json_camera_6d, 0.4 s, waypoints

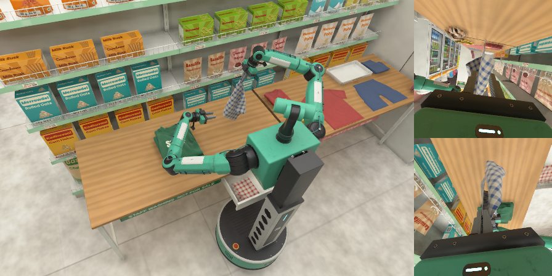R 233 -386 1744, -37 60 71, 42 79 -45, 2. L 41 -162 1871, 86 -14 49, -43 -71 56, 30. Base. Camera 2359, 4 -63 -77
{"right": {"position": [0.233, -0.386, 1.744], "rotation": [0.829, -0.129, 0.544, 0.417, 0.790, -0.449], "gripper": 0.002}, "left": {"position": [0.041, -0.162, 1.871], "rotation": [-0.270, 0.689, 0.673, -0.428, -0.712, 0.557], "gripper": 0.030}, "base": [0.000, 0.000, 0.000]}

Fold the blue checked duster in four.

{"right": {"position": [0.233, -0.386, 1.744], "rotation": [0.829, -0.129, 0.545, 0.418, 0.790, -0.448], "gripper": 0.000}, "left": {"position": [0.041, -0.162, 1.871], "rotation": [-0.270, 0.689, 0.673, -0.428, -0.712, 0.557], "gripper": 0.029}, "base": [0.000, 0.000, 0.000]}
